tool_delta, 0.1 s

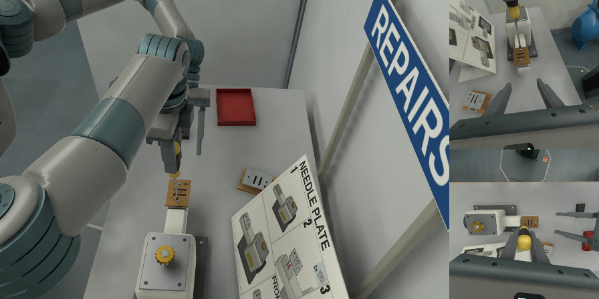R -83 603 492, 0 100 0, 18 0 98, 29. L -77 741 645, -2 74 -67, -100 0 3, 70. Base. Camera 870, 3 75 66, 100 -4 0

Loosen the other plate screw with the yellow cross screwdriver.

R500501501500500500471 L500500500 B500500500
